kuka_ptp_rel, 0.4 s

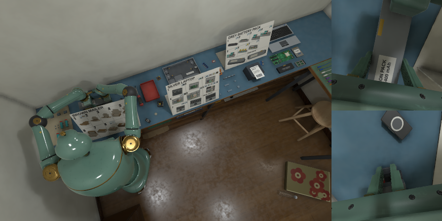R joints 119 21 -126 87 -92 73 126, 558 -131 17, 0 0 -100, -100 0 0, 16. L joints 119 7 -116 77 136 -76 -7, 558 -6 70, 1 -12 -99, -100 0 -1, 59. Torso joints 227. Base. Camera -104 -420 1354, 29 -8 -95, -35 -94 -2

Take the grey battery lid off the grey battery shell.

R: PTP_REL {A1 0.33, A2 0.10, A3 0.07, A4 0.04, A5 0.14, A6 0.31, A7 -0.28}
R: GRIP(16.2)
L: PTP_REL {A1 0.47, A2 0.50, A3 0.10, A4 0.69, A5 0.14, A6 -0.19, A7 0.19}
L: GRIP(49.4)
